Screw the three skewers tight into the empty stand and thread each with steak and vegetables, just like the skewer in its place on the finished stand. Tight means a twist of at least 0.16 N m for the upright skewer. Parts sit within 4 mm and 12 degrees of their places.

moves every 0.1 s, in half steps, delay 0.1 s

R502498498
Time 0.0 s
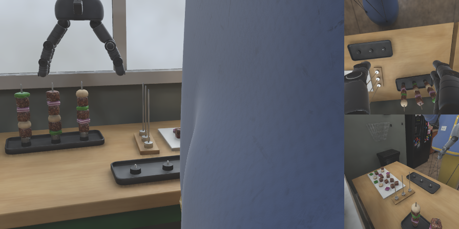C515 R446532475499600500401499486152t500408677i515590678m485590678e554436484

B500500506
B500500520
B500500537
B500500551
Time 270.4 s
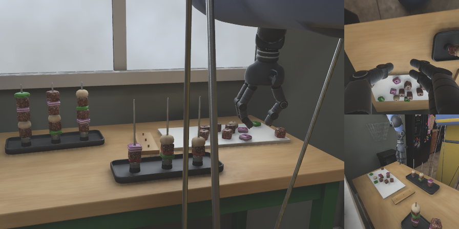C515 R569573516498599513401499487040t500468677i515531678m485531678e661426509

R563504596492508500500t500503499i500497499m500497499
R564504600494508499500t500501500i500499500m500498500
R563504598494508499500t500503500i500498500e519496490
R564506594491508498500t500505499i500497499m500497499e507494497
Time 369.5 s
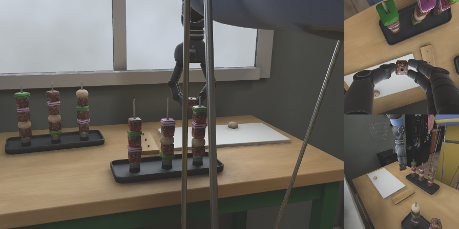C515 R513557520499600501400499508026t500476676i515525678m485524678e612427520

R445430415500466498500e446458504
R450448416500466498500e434440504
R453468421498470498500e431446501
R466484437498476498500
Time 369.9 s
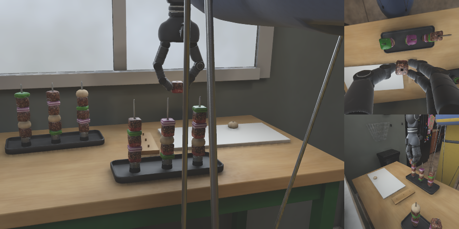C515 R502544502499600501402499483026t500476676i515525678m485524678e598416521

R473490456498484500500
R486500470498490500500
R490496481498494500500
R493498487500496500500
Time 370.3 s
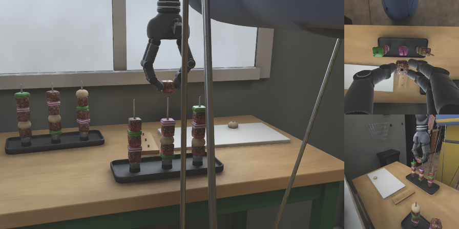C515 R498543493499600500404499472026t500476676i515525678m485524678e593416521

R494498491500498500500
hold
hold
R499498496
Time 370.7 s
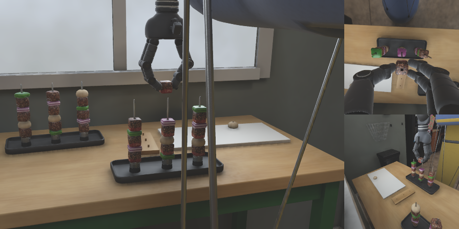C515 R497543492499600500404499471026t500476676i515525678m485524678e593416521

hold
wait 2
R502498489
R507500480
R508500476
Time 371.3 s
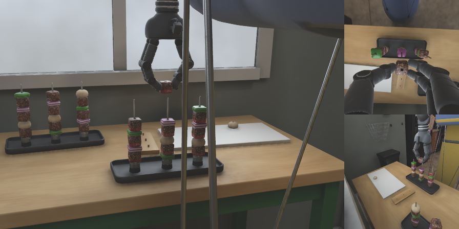C515 R498543491499600500404499471026t500476676i515525678m485524678e593416521

R508502476
R505506483
R502508489
R501510494
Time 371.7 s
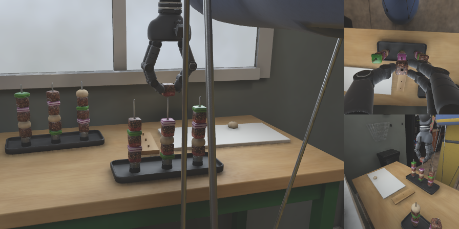C515 R499544487499600500404499471026t500476676i515525678m485524678e593418521

R499514496
R499522496
R499530496e496518499
R498544498e496526499
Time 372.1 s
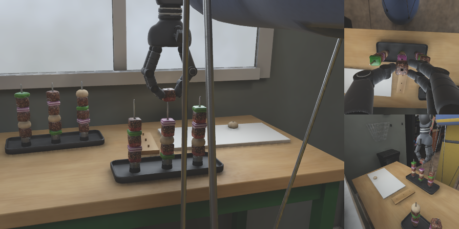C515 R499549487499600500404499471026t500476676i515525678m485525678e592421521

R498554498t500505499i500496499m500495499e493536497
R499546496t500502500i500499500m500498500e500534498
R499526496t500499500i500501500m500501500
R502510498t500498500i500502500m500502500
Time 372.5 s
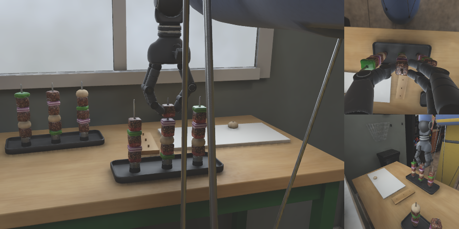C515 R499559487499600500404499471027t500475677i515525678m485525679e591427520

R499502496t500497500i500504500m500504500
Rt500496500i500505500m500505500
R499498496t500495500i500504500
Ri500502500
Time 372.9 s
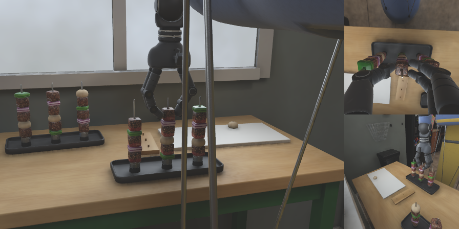C515 R499560487499600500404499471035t500471677i515529678m485529679e591428520

R498496498
R495486507
R493472518
R490452532
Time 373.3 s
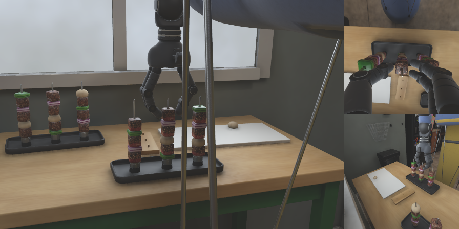C515 R499558489499600500404499471040t500468677i515531678m485531679e591426520

R493442548
R517462568
R544496581e558486503
R557518585e561498501
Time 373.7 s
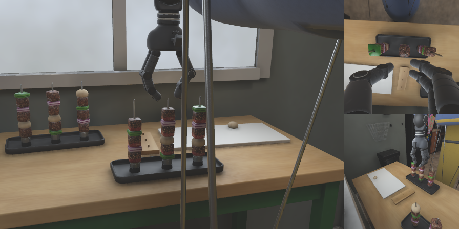C515 R501550501499600500404499471040t500468677i515531678m485531679e599420521

R561528584t500499500e561508501
R563532584e563512498
R563530584e556514496
R563524588e552508496
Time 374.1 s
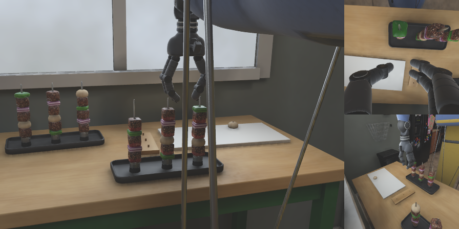C515 R514557521499600499404499471040t500468677i515531678m485531679e612421521

R565530586i500501500m500501499e548514495
R565528586e544514496
R565526587e536510495
R565530586e531514494
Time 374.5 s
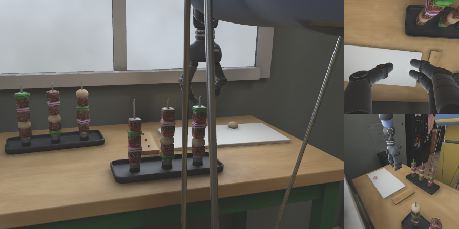C515 R529564540499600499404499470041t500467677i515531678m485531678e622423520

R564524590
R563534584
R563530584t500499500
R563530584
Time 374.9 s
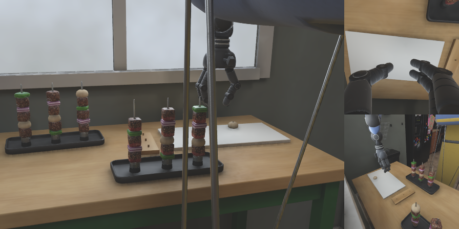C515 R543571560499600499404499471041t500467677i515531678m485532678e626426519

R560532582e494522499
R550530572e484522501
R537526558e484526499
R523528534e480528500
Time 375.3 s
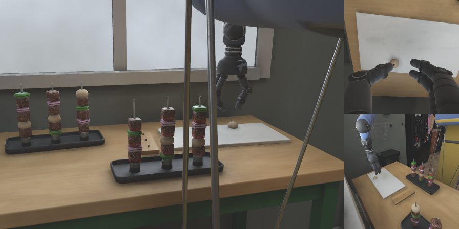C515 R555578578499600499404499471042t500466677i515531678m485532678e625431519

R512528512
R504522501
R502512498
R499506496
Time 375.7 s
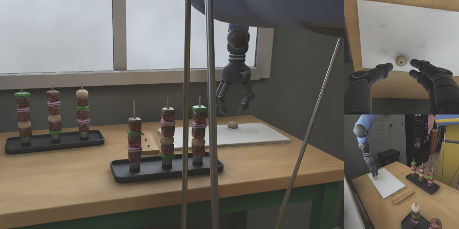C515 R558584581499600500404499471042t500466677i515531678m485532678e623434519

R499504496
hold
hold
hold
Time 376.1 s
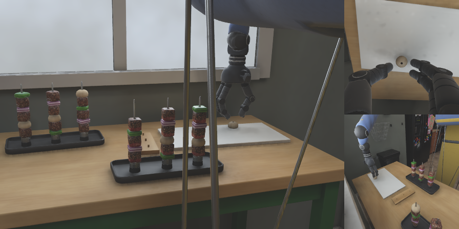C515 R558585581499600500404499471042t500466677i515531678m485532678e623435519

hold
R499508496
R499520494
R499530494
R500532498
